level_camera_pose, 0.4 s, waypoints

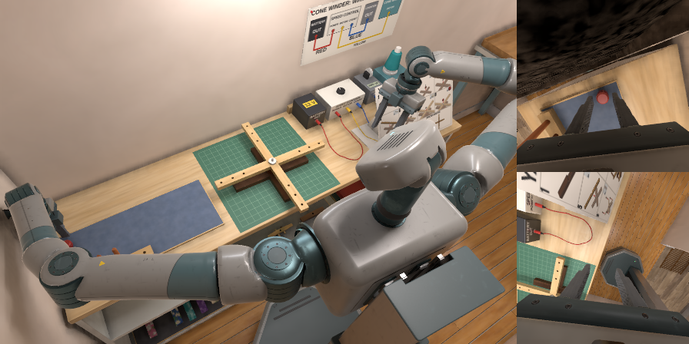R 448 852 832, -11 99 -9, 64 0 -77, 60. L -603 1061 504, 0 100 0, -29 0 96, 46. Base. Camera 1101, 2 80 60, 100 -3 0
R612713458489599491564500423060 L349765376500600500471500596046 B500500500

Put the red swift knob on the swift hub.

L349770376
